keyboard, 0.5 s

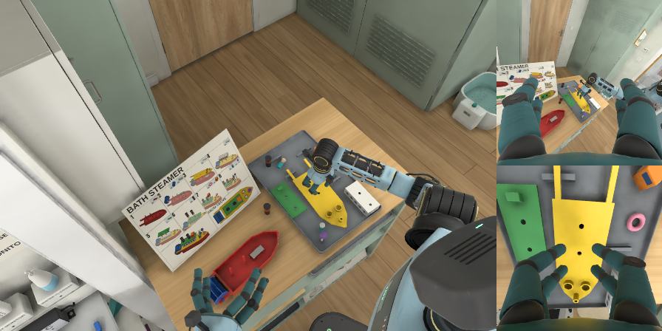R 179 1172 642, 0 100 5, 81 -3 58, 35, tips 18 -26 131, 19 26 131, -19 26 131, -19 -26 131. L -81 748 200, 20 18 96, 92 -38 -12, 112, tips 19 66 131, 19 -66 131, -19 -66 131, -19 66 131. Base. Camera 1241, -5 85 53, 100 6 0

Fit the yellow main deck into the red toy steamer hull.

R> d4 f6 w2 e3
